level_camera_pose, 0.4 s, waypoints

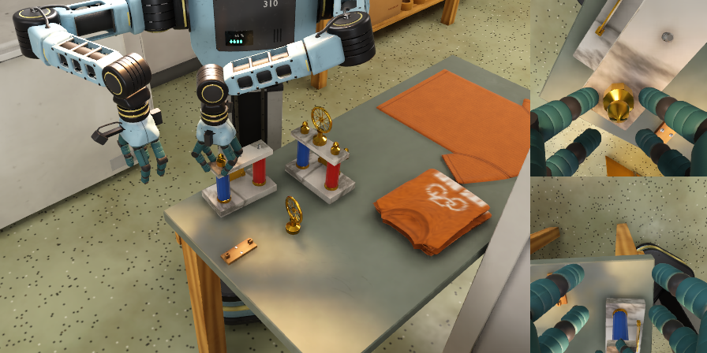R -254 745 855, 0 100 0, -61 0 79, 49, tips 19 -33 131, 19 33 131, -19 32 131, -19 -32 131. L -110 831 959, 0 100 0, 95 0 -32, 29, tips 19 22 131, 19 -23 130, -19 -22 131, -19 22 131. Base. Camera 985, 0 67 74, 100 0 0
R436686464500600500439500579049t500500500i500500500m500500500r500500500 L472708490500600500595500468029t500500500i500500500m500500500r500500500 B500500500

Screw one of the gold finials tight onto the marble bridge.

R436686464500600500439500579050t500501500 L473708489500600500596500471025t500497499i500503500m500502499r500497499
